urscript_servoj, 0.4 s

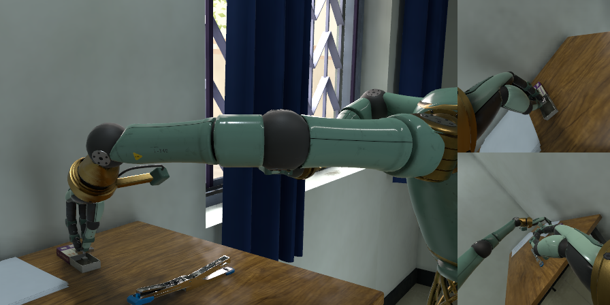R joints 100 7 60 95 79 -31 -73, 310 188 132, -64 77 1, 77 64 0, 0, tips 28 65 79, 24 92 102, 4 33 54. L joints 108 67 61 46 -47 -50 -44, 480 462 38, 12 -3 -99, -98 17 -12, 0, tips 13 -35 103, 19 -44 105, 5 -46 105. Torso joints 545. Camera -118 864 291, 62 -77 -16, -78 -62 0
servoj([1.7406, 0.1249, 1.0484, 1.6552, 1.3766, -0.5413, -1.2764]) # right
rq_move(255) # right
set_thumb([0.028, 0.065, 0.079]) # right
set_index([0.024, 0.092, 0.102]) # right
set_middle([0.004, 0.033, 0.054]) # right
servoj([1.8839, 1.1695, 1.0621, 0.8095, -0.8223, -0.8808, -0.7714]) # left
rq_move(255) # left
set_thumb([0.013, -0.035, 0.103]) # left
set_index([0.019, -0.044, 0.105]) # left
set_middle([0.005, -0.046, 0.105]) # left
set_torso([0.545])

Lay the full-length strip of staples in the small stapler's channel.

servoj([1.7403, 0.1238, 1.0479, 1.6533, 1.3763, -0.5415, -1.2757]) # right
set_thumb([0.028, 0.066, 0.079]) # right
servoj([1.8854, 1.1682, 1.0627, 0.8030, -0.8211, -0.8865, -0.7746]) # left
set_thumb([0.013, -0.037, 0.102]) # left
set_index([0.019, -0.042, 0.104]) # left
set_middle([0.005, -0.044, 0.104]) # left
